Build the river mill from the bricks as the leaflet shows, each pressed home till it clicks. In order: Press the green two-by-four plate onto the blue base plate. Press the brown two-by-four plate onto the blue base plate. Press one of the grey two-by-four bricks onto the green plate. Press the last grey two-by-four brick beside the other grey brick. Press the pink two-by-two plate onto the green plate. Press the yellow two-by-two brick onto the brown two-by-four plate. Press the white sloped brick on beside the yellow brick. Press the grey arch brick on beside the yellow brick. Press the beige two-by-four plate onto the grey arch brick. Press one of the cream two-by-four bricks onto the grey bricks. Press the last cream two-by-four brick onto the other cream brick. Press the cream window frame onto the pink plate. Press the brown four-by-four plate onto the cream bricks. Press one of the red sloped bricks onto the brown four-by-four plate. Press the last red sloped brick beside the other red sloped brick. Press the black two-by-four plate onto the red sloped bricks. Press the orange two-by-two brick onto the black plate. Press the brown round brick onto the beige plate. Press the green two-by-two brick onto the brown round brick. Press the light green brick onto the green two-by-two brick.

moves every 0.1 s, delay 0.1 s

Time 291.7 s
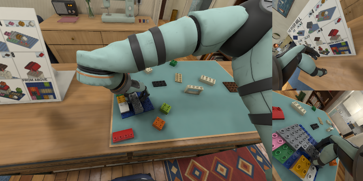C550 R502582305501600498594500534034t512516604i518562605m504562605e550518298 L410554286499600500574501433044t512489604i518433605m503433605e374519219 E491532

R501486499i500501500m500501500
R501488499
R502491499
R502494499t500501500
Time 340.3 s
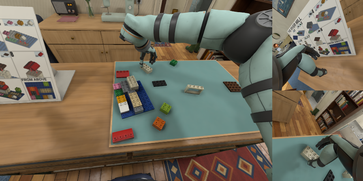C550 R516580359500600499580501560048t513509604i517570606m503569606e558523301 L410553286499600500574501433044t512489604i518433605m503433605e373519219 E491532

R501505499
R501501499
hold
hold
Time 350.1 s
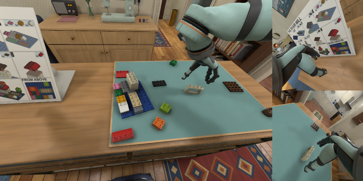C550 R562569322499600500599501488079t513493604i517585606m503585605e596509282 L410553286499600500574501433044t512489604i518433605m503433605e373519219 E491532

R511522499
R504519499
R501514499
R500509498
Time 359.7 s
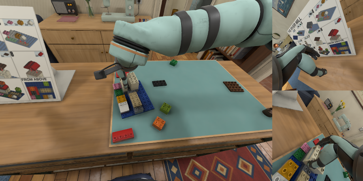C550 R490572321507600500465502594059t512505604i517577606m504576605e569514296 L410553286499600500574501433044t512489604i518433605m503433605e373519219 E491532

hold
R501499499
hold
R500498499500501500500
hold
R500499500t501512500i499496500m501494500
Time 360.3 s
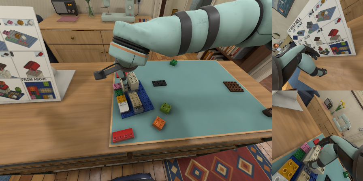C550 R490572320507600500466502594059t512505604i517577606m504576605e569514296 L410553286499600500574501433044t512489604i518433605m503433605e373519219 E491532

R500500500
R501500499
R501500499
hold
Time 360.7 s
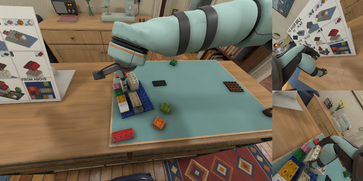C550 R489573320507600500466502594059t513505605i517577606m504577605e569514296 L410553286499600500574501433044t512489604i518433605m503433605e373519219 E491532

hold
R502500499t501514499i500494501m500492500
R502501499t502523498i500488501m500490500
Rt502524497i500487500m500489499
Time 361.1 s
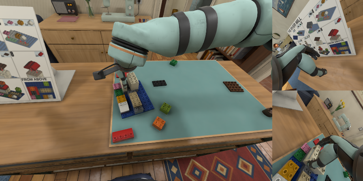C550 R490573321507600500466502594059t513505605i517577606m504577605e569514296 L410553286499600500574501433044t512489604i518433605m503433605e373519219 E491532

R501502499t502525497i500486500m500487499
R501504499
R501504500
R502504500
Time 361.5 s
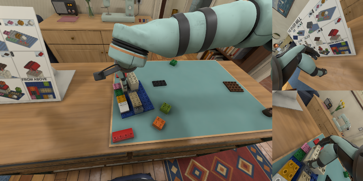C550 R489573321507600501466502594058t513506605i517576606m504576605e569515297 L410553286499600500574501433044t512489604i518433605m503433605e373519219 E491532

R502504500
R501504499
R501504499
hold
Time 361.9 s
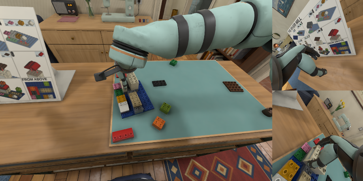C550 R489574321507600501466502594058t513506605i517576606m504576605e569515297 L410553286499600500574501433044t512489604i518433605m503433605e373519220 E491532

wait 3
R501505499
hold
hold
R501502499t502519498i500490500m500491499
R501500499t501507500i500497500m500497500
R501500499t500499500i500501500m500501500
R502499499t500499500i500502500
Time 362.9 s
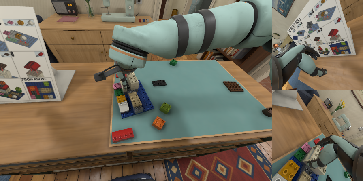C550 R489574321507600501466502594059t513505605i517576606m503576605e569515297 L410553286499600500574501433044t512489604i518433605m503433605e373519219 E491532

R502496499t500499500i500502500m500502500
R502491498t500498500i500502500m500502500
R502487498t500493500i500506500m500506500
R501486499t500492500i500507499m500506500
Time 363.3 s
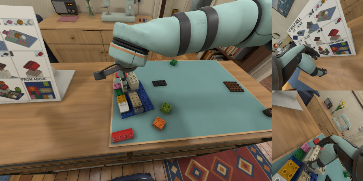C550 R490572320507600500466502594064t513503604i517579606m504579605e569514296 L410553286499600500574501433044t512489604i518433605m503433605e373519219 E491532

R501485499m500504500
R501485500i500502500
R501490500i500499500
hold
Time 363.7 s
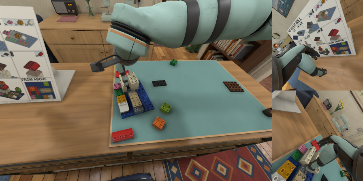C550 R490566321507600500466502594078t513495604i517586605m503584605e570511295 L410553286499600500574501433044t512489604i518433605m503433605e373519219 E491532

hold
R501499499
Rt500503500i501497500m500497500
R504496499500501501500t500509500i501492500m500491500
R509494500500502503500t500512500i500488500m500488500
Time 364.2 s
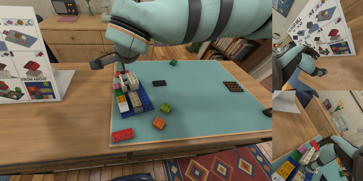C550 R490566321507600500466502594076t513495605i517583605m503583605e570511294 L410553286499600500574501433044t512489604i518433605m503433605e373519219 E491532

R517492500500502505500t500511500i500488500m500488500
R526491501499503505500t500511500i500489500m500489500
R535494502499503503500t500504500i500497500m500498500
R540498502500503501500t501514498i500492499m500496499
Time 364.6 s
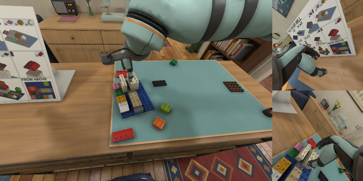C550 R497563321501600500469500595049t513508605i518569605m504570605e578511292 L410553286499600500574501433044t512489604i518433605m503433605e374519219 E491532

R543499502500503500500t500502500i500498500m500497500
R544499503500503499500t500506500i500495500
R544503503t501514497i500489498m500492499
R544507504499502500500t500499500i500501500m500499500
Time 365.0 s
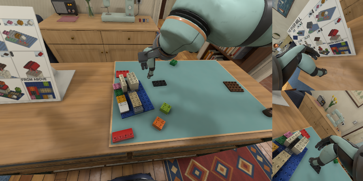C550 R515563322500600500474500596038t513515604i518564605m504566605e595514285 L410553286499600500574501433044t512489604i518433605m503433605e373519219 E491532

R543508504
R542507504500501499500i500507501m500503501
R542507504500502499500
R543508503
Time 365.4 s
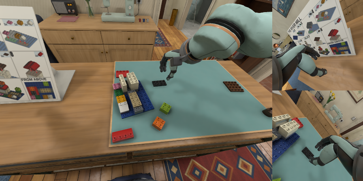C550 R533566324499600500475500597036t513516604i518564605m504564605e610519275 L410553286499600500574501433044t512489604i518433605m503433605e373519219 E491532

R541507503
R539506503500501500500
R535505503
R530505502500501499500
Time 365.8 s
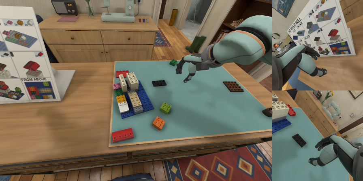C550 R551570326499600499477500597038t513514604i518565605m504565605e620524263 L410553286499600500574501433044t512489604i518433605m503433605e373519219 E491532

R524504502
R519503501500501500500
R514501501
R509500500
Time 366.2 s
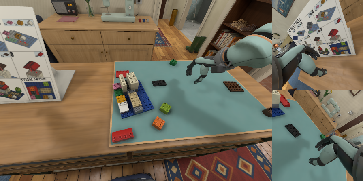C550 R563573327500600499478501598038t513514604i518565605m504565605e625526256 L410553286499600500574501433044t512489604i518433605m503433605e373519219 E491532

R504500499
hold
hold
hold
hold
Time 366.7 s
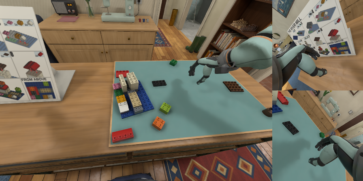C550 R565573328500600499479501598038t513514604i518565605m504565605e625527255 L410553286499600500574501433044t512489604i518433605m503433605e373519219 E491532

R499498499
hold
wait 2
B500496500
B499486498
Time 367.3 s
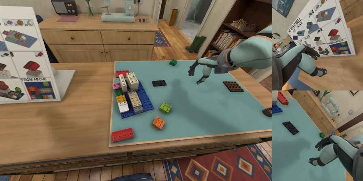C550 R565573328500600499479501598038t513514604i518565605m504565605e625526255 L410553286499600500574501433044t512489604i518433605m503433605e373519219 E491532

B498471496
B497458495
R507501500 B497449494
B496444493
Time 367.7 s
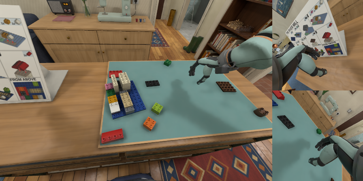C550 R566573328500600499479501598038t513514604i518565605m504565605e627527254 L411553286500600500574500432044t512489604i518433605m503433605e375519220 E492532

B496445493
B497452493
B497462494
B498475497
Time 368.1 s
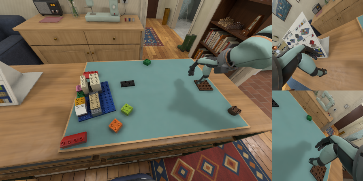C550 R564573328499600499479500598038t513514604i518565605m504565605e624526255 L410552286499600500574501433044t512489604i518433605m503433605e372519219 E491532

hold
hold
hold
hold
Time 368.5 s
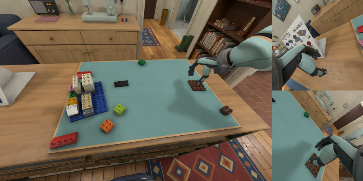C550 R565573328500600499478501598038t513514604i518565605m504565605e628527255 L411554286500600500574500433044t512489604i518433605m503433605e376519220 E491532

hold
hold
hold
hold
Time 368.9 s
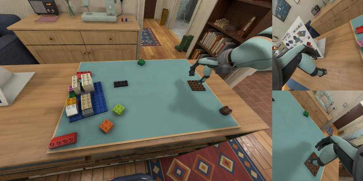C550 R566573328500600499479501598038t513514604i518565605m504565605e627527255 L412553286499600500574501433044t512489604i518433605m503433605e375518221 E491532

hold
R501502500
R500505501
R499509503
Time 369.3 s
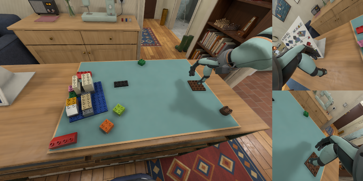C550 R566573328500600499479501598038t513514604i518565605m504565605e627527255 L412553286499600500574501433044t512489604i518433605m503433605e376518221 E491532

R499512504
R499514504
R499515504
R500515503
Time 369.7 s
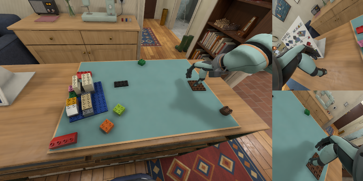C550 R565579330500600499479501598038t513514604i518565605m504565605e627528257 L412553286499600500574501433044t512489604i518433605m503433605e376518221 E491532

R502513501
R503510499
R502508499
R502505500
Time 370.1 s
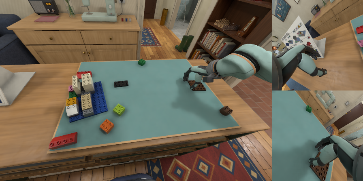C550 R565584331500600499479501598038t513514604i518565605m504565605e626528259 L412553286499600500574501433044t512489604i518433605m503433605e376518221 E491532

R501502500
hold
R501500499
hold
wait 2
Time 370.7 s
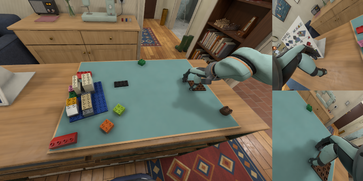C550 R565586331500600499479501598038t513514604i518565605m504565605e626529259 L412553286499600500574501433044t512489604i518433605m503433605e376518221 E491532

hold
R503500499
hold
hold
R502500500
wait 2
R503500499
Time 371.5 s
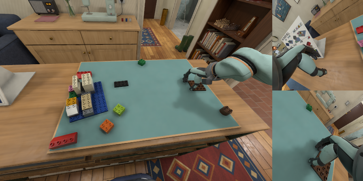C550 R566586331500600499478500598038t513514604i518565605m504565605e626529259 L412553286499600500574501433044t512489604i518433605m503433605e376518221 E491532

R505500499m500501500
R507500500
R508500500
R510500500m499501500
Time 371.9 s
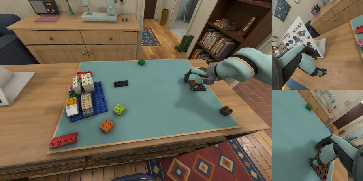C550 R567586331500600499479500598039t513514604i518565605m504565605e627529258 L412553286499600500574501433044t512489604i518433605m503433605e376518221 E491532

R512500500
R513500500
R512500500
R512500500
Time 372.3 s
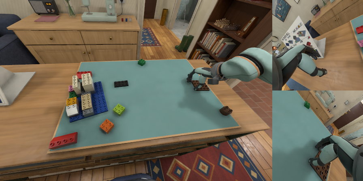C550 R572586332500600500479500598039t513514604i518565605m503566605e628529255 L412553286499600500574501433044t512489604i518433605m503433605e376518221 E491532

R513500500m500499500
R513500499
R512500499
R511500500
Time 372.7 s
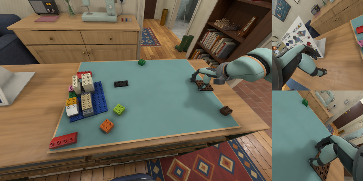C550 R576586332500600499478500598039t513514604i518565605m503565605e629529252 L412553286499600500574501433044t512489604i518433605m503433605e376518221 E491532

R509500500
R507500500
R506500500
R504500500
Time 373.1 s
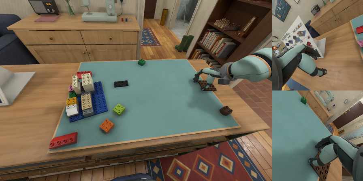C550 R580586332500600500478500598039t513514604i518565605m503565605e629529250 L412553286499600500574501433044t512489604i518433605m503433605e376518221 E491532

R503500500
hold
Rm501500500
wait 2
R500497499t500494500i500506500m500506500
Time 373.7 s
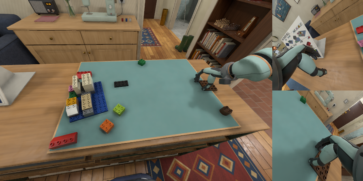C550 R581586332500600499479500598039t513514604i518565605m504565605e630529250 L412553286499600500574501433044t512489604i518433605m503433605e376518221 E491532

R500494499t500488500i500514500m500512500
R500490499500501500500t500483500i500517500m499516500
R502488499500503500500t500484500i500515500m500516500
R509490500500505500500
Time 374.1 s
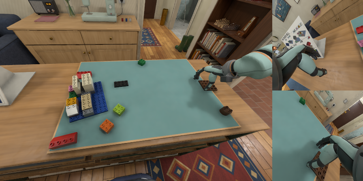C550 R580583332500600499480501598065t513501605i518580606m504578605e629529250 L412553286499600500574501433044t512489604i518433605m503433605e376518221 E491532

R515494500500505500500m500505500
R519497500500505500500
R521499501500505500500
R521500501500505500500
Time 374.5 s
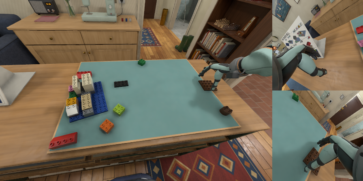C550 R587581332500600499488501599079t513494604i518585605m504585605e630529247 L412553286499600500574501433044t512489604i518433605m503433605e376518221 E491532

R520500500500505500500
R518502499500505500500
R515506500500504500500
R510509500
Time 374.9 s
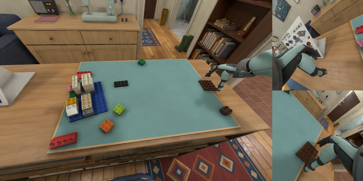C550 R594582333500600499495501600079t513494604i518585605m504585605e631529244 L412553286499600500574501433044t512489604i518433605m503433605e376518221 E491532

R505510499
R502509499
R501506499
R501503499
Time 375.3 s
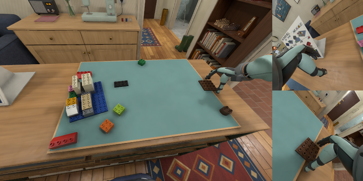C550 R596586333500600499496501600079t513494604i518585605m504585605e631529244 L412553286499600500574501433044t512489604i518433605m503433605e376518221 E491532

R501502499
hold
hold
hold
R501500500501500500500
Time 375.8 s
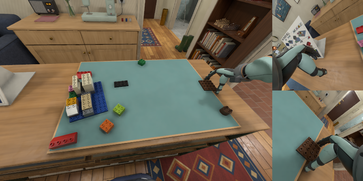C550 R596587333500600499496501600079t513494604i518585605m504585605e631529244 L412553286499600500574501433044t512489604i518433605m503433605e376518221 E491532

hold
R502501500
R502502500
R501502499
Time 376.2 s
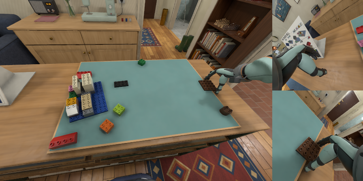C550 R596587333500600500496500600079t513494604i518585605m504585605e631529244 L412553286499600500574501433044t512489604i518433605m503433605e376518221 E491532

R500501499
hold
R501499499501500500500
hold
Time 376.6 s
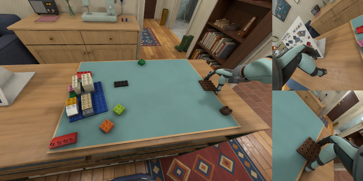C550 R596588333500600500496500600079t513494604i518585605m504585605e631529245 L412553286499600500574501433044t512489604i518433605m503433605e376518221 E491532

hold
Rt500503500i500498500m500497500
Rt500509500i500492500m500492500
Rt500512500i500489500m500488500
Rt500511500i500489500m500489500
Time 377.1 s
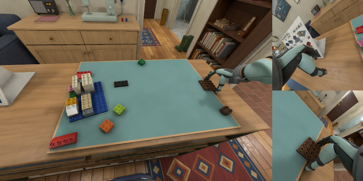C550 R596588333500600501496499600073t513497605i518582606m504582605e631529244 L412553286499600500574501433044t512489604i518433605m503433605e376518221 E491532

Rt500502500i500499500m500499500
Rt500505501i500499501m500499500
Rt500508501i500498501
Ri500496500m500497500
